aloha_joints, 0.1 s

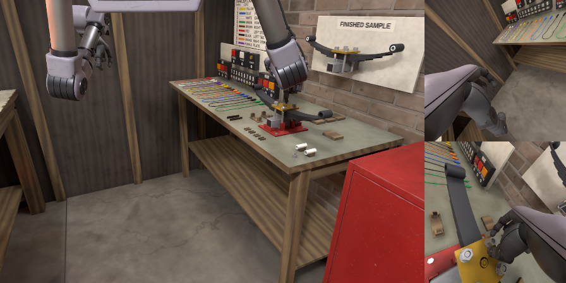R joints 3 26 87 7 -59 34, 487 -490 989, -1 1 -100, 87 -49 -1, 11, tips 13 28 124, 22 64 125, 5 43 67, -12 42 58, -27 39 53. L joints 1 10 129 8 -92 6, 441 300 1143, 0 0 -100, -100 1 0, 38, tips 15 -10 115, 24 -82 117, 5 -43 74, -11 -40 66, -27 -38 59. Torso joints 758. Base. Camera -770 -140 1353, 91 -1 -41, -1 -100 -1
[0.013, 0.177, 2.256, 0.148, -1.614, 0.107, 0.39, 0.015, -0.010, 0.115, 0.024, -0.082, 0.117, 0.005, -0.043, 0.074, -0.011, -0.040, 0.066, -0.027, -0.038, 0.059, 0.045, 0.453, 1.519, 0.118, -1.023, 0.588, 0.11, 0.013, 0.028, 0.124, 0.022, 0.064, 0.125, 0.005, 0.043, 0.067, -0.012, 0.042, 0.058, -0.027, 0.039, 0.053, 0.758, 0.000, 0.000, 0.000]

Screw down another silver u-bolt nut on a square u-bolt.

[0.014, 0.175, 2.255, 0.144, -1.614, 0.104, 0.39, 0.016, -0.010, 0.115, 0.024, -0.082, 0.117, 0.005, -0.043, 0.074, -0.011, -0.040, 0.066, -0.027, -0.038, 0.059, 0.036, 0.591, 1.512, 0.606, -0.920, -0.018, 0.11, 0.014, 0.028, 0.124, 0.022, 0.064, 0.126, 0.005, 0.043, 0.073, -0.012, 0.040, 0.064, -0.027, 0.038, 0.058, 0.758, 0.000, 0.000, 0.000]
